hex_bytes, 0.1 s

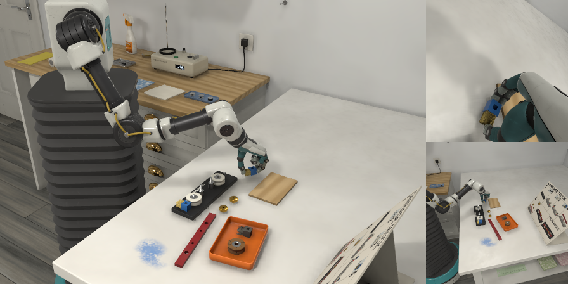R 132 786 1281, 0 100 0, 93 0 38, 37, tips 15 20 124, 23 72 126, 7 71 126, -10 42 57, -21 40 52. Base. Camera 825, 0 47 88, 100 -1 0

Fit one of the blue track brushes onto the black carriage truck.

8127CB7BD80180189AC51800800800800800800800800800800800800800800800800800800
